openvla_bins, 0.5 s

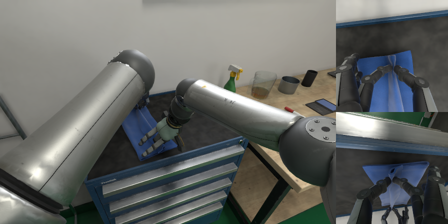R -24 117 720, -31 57 76, -83 23 -51, 0, tips 0 -10 145, 23 87 141, 0 8 147, -23 78 145. L -150 -25 902, -19 57 80, 97 -3 25, 1, tips 0 13 144, 23 -78 145, 0 -6 146, -23 -77 145. Camera 1530, 0 -79 -61

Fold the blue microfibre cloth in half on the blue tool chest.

128 128 128 128 128 128 53 128 104 135 128 140 119 128 160 139 128 147 116 128 128 128 127 128 128 53 128 149 134 128 111 118 128 97 139 128 111 117
